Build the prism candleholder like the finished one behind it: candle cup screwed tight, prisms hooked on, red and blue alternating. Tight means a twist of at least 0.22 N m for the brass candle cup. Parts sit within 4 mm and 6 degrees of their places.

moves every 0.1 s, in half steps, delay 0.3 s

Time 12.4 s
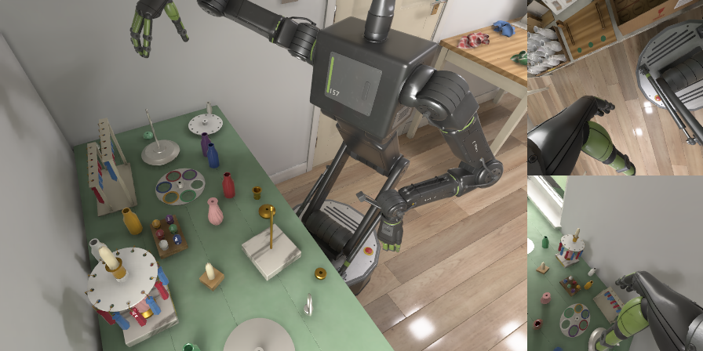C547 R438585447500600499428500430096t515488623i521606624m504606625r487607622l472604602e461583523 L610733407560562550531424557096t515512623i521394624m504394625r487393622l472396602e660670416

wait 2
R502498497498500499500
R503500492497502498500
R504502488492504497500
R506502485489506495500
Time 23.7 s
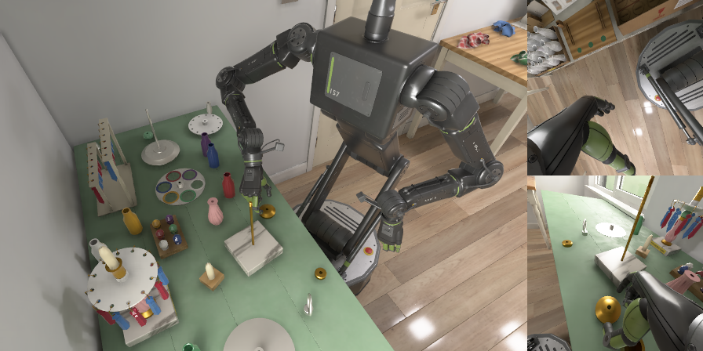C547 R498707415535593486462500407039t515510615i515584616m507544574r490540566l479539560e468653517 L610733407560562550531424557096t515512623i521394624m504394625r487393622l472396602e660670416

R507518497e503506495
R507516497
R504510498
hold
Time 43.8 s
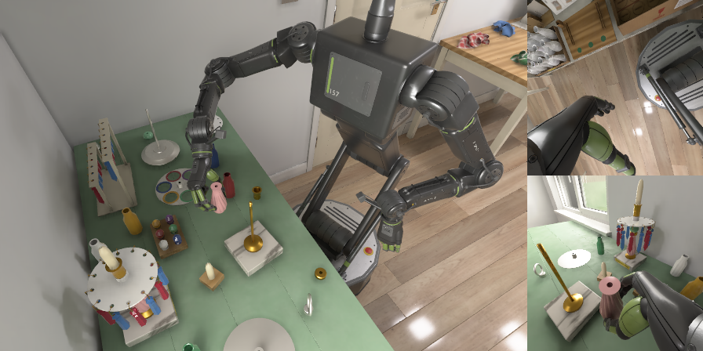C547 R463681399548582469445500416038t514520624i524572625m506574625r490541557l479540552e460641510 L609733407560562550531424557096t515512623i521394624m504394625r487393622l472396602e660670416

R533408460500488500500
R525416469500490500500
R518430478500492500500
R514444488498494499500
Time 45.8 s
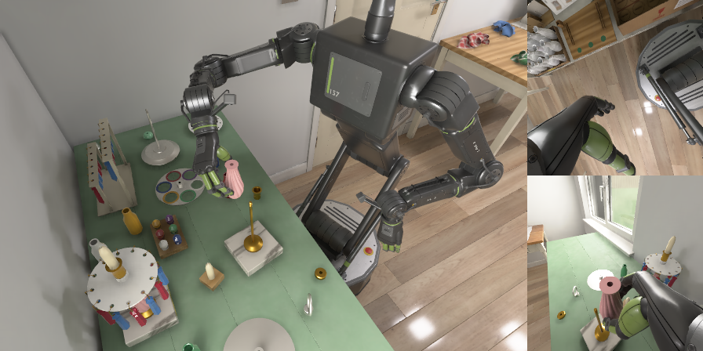C547 R479645383553582478462500407038t515520624i524572625m506573625r490543556l478542551e456629488 L609733406560562550531424557096t515512623i521394624m504394625r487393622l472396602e660670416

R526502494
R517502497
R508502499
R503504500
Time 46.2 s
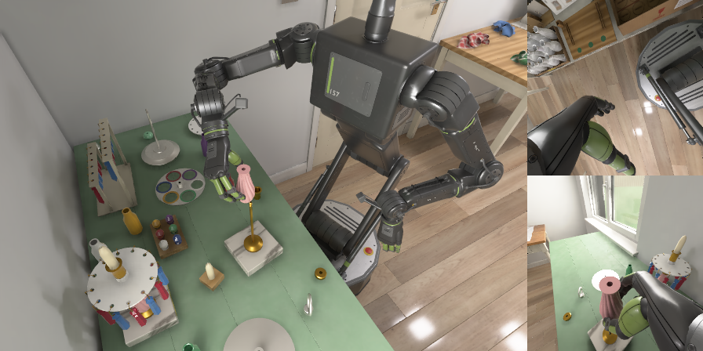C547 R486646380554581479462501407038t515520624i524572625m506573625r490543556l478542551e457629485 L610733406560562550531424557096t515512623i521394624m504394625r487393622l472396602e660670416

R502504501
R500504503
R500504503
R500504503
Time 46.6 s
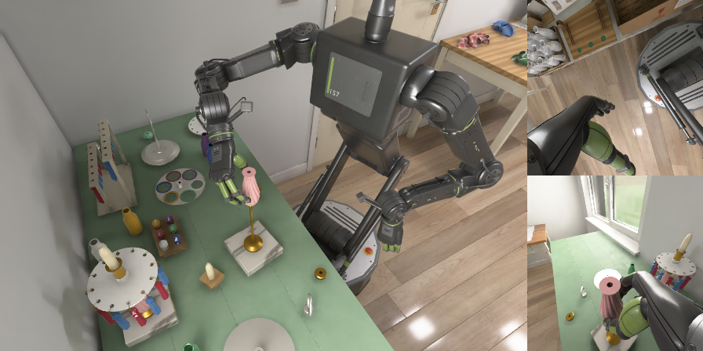C547 R488647379554581479462502407038t514520624i524572625m506574625r490543556l478542551e458630483 L610733406560562550531424557096t515512623i521394624m504394625r487393622l472396602e660670416

R500504503
hold
hold
hold
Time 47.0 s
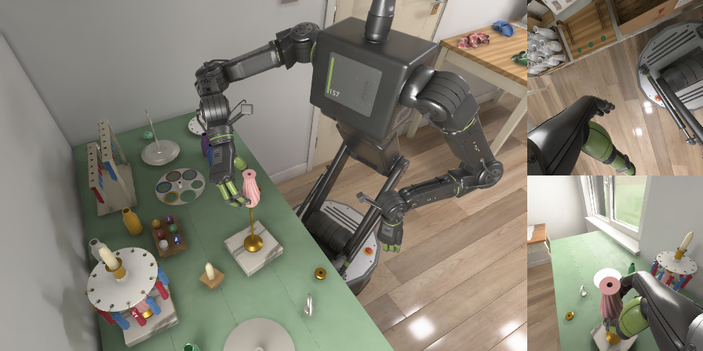C547 R488649379554581479462502407038t514520624i524572625m506574625r490543556l478542551e458631484 L610733406560562550531424557096t515512623i521394624m504394625r487393622l472396602e660670416

R500508503t505528492i498484496
R500522503e500504503
R500540503
R500552503
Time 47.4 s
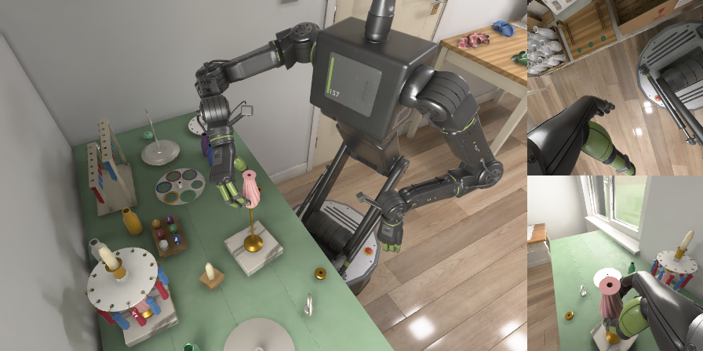C547 R488649379554581479462502407038t514520624i524572625m506574625r490543556l478542551e458631484 L610733406560562550531424557096t515512623i521394624m504394625r487393622l472396602e660670416

R500564503
R503570502
R503572502
R502574504
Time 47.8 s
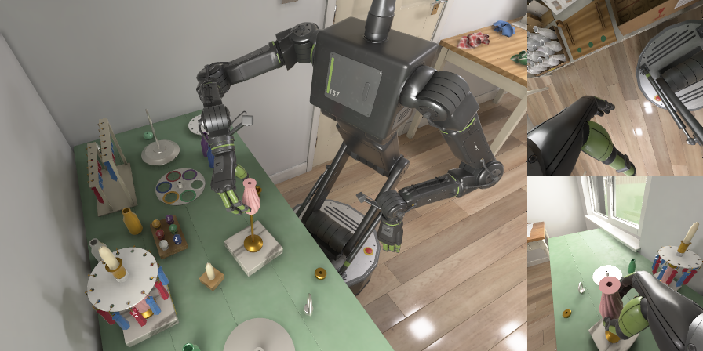C547 R488658379554581479462502407038t515520624i523572625m506573625r490543556l478542551e459635485 L610733406560562550531424557096t515512623i521394624m504394625r487393622l472396602e660670416

R502572504
R502572504
R503568502e512524501
R503562502
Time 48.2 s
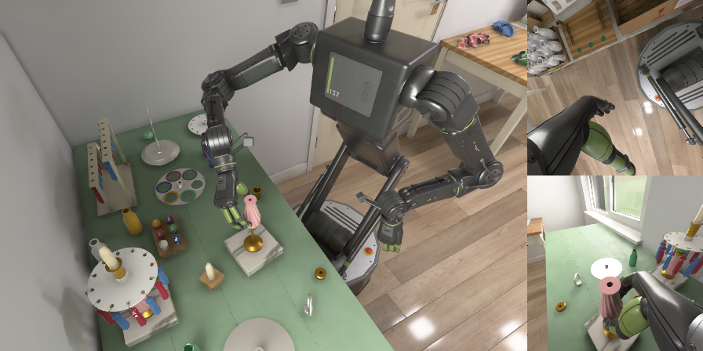C547 R488674379554581479462502407038t515520624i523572625m506573625r490543556l478542551e461642487 L609733406560562550531424557096t515512623i521394624m504394625r487393622l472396602e660670416

R502548504
R502532504
R503518502
R503512502
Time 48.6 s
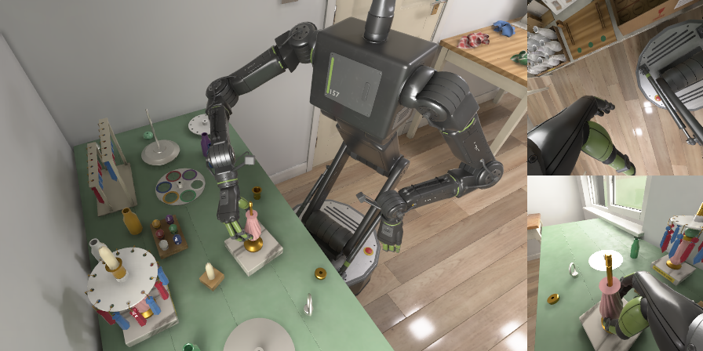C547 R488690379554581479462502408038t515520624i523572625m506573625r490543556l478542551e464648487 L609733406560562550531424557096t515512623i521394624m504394625r487393622l472396602e660670416

hold
hold
hold
R502498504t501514497i499492498m500493498
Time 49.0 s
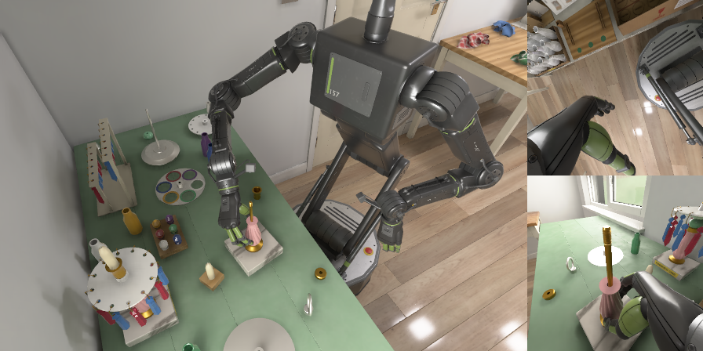C547 R488696379554581479462502408038t515520624i523572625m506574625r490543556l478542551e466651487 L609733406560562550531424557096t515512623i521394624m504394625r487393622l472396602e660670416

Rt500501500i500499500m500499500
Rt500498500i500502500m500502500
Rt500496500i500504500m500504500
Rt501489500i500510500m500510500r500499502l500499501
Rt501487500i500514500m500514500r500497503l501497503
R500498500t500491500i500509500m501509500r500499505l500499504
